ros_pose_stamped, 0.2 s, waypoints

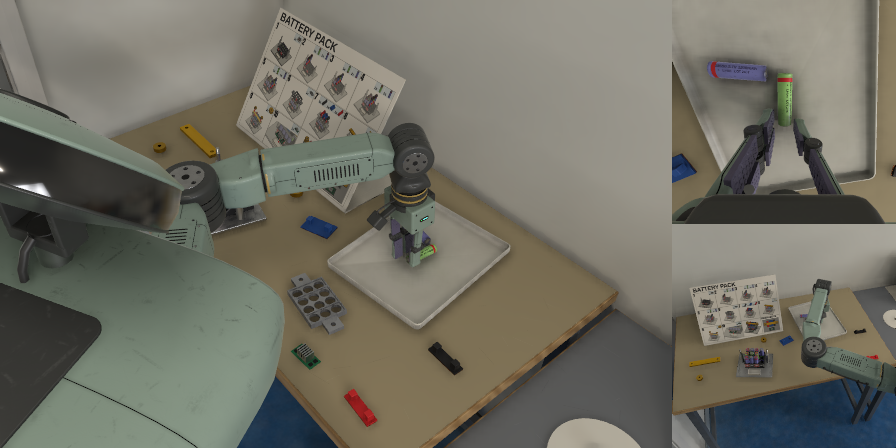R 784 -135 34, 7 -5 -100, -56 -83 0, 25. Base. Camera -119 -362 925, 69 29 -67, 39 -92 0
pose: {position: {x: 0.7842, y: -0.1352, z: 0.0344}, orientation: {x: 0.956, y: -0.292, z: 0.040, w: 0.012}}
gripper: {position: 0.0247}
base: {forward: 0.0000, left: 0.0000, turn_left: 0.000}

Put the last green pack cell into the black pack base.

pose: {position: {x: 0.7837, y: -0.1366, z: 0.0263}, orientation: {x: 0.955, y: -0.293, z: 0.040, w: 0.012}}
base: {forward: -0.0001, left: 0.0000, turn_left: 0.000}
